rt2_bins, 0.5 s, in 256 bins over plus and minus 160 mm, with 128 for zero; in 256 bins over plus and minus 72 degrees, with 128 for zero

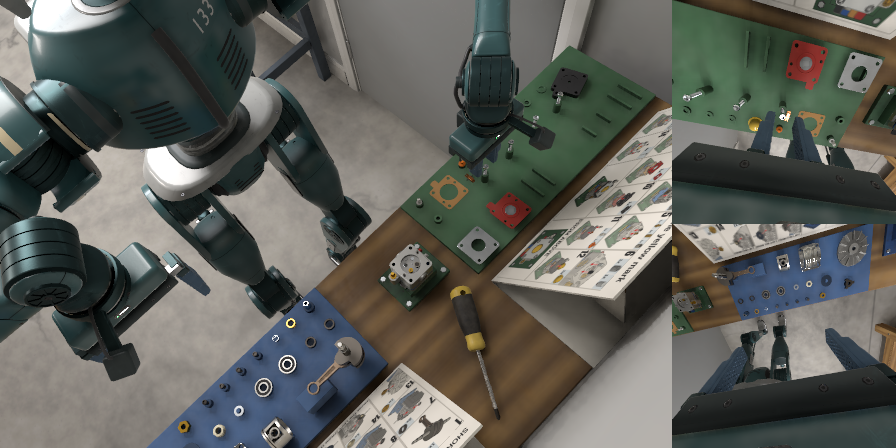R 348 -229 298, 0 0 -100, 0 -100 0, 110. L 406 276 73, 0 0 -100, -1 -100 0, 26. Base. Camera 692 -94 888, -42 14 -89, 66 72 -20

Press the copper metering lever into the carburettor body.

0 128 128 128 128 128 128 0 117 119 131 128 128 123 196 128 128 128
